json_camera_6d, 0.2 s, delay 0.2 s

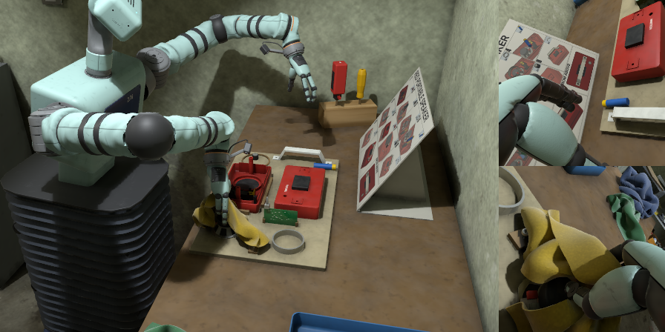R -63 113 1211, 2 86 50, 1 50 -86, 0, tips 22 45 99, 16 72 108, 4 35 104. L 151 -216 1491, 1 86 50, -54 -42 73, 81, tips 13 10 103, 18 -89 104, 3 -89 105. Base. Camera 769, -1 -86 -50
{"right": {"position": [-0.063, 0.113, 1.211], "rotation": [1.000, -0.022, 0.004, 0.015, 0.504, -0.864], "gripper": 0.000, "thumb": [0.022, 0.045, 0.099], "index": [0.016, 0.072, 0.108], "middle": [0.004, 0.035, 0.104]}, "left": {"position": [0.151, -0.216, 1.491], "rotation": [-0.844, 0.279, -0.458, -0.536, -0.420, 0.732], "gripper": 0.081, "thumb": [0.013, 0.010, 0.103], "index": [0.018, -0.089, 0.104], "middle": [0.003, -0.089, 0.105]}, "base": [0.000, 0.000, 0.000]}

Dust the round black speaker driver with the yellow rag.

{"right": {"position": [-0.061, 0.121, 1.199], "rotation": [1.000, -0.019, 0.005, 0.014, 0.505, -0.863], "gripper": 0.002, "thumb": [0.014, 0.042, 0.101], "index": [0.018, 0.076, 0.107], "middle": [0.004, 0.035, 0.103]}, "left": {"position": [0.151, -0.217, 1.491], "rotation": [-0.844, 0.280, -0.457, -0.536, -0.420, 0.732], "gripper": 0.081, "thumb": [0.013, 0.010, 0.103], "index": [0.018, -0.089, 0.104], "middle": [0.003, -0.089, 0.105]}, "base": [0.000, 0.000, 0.000]}
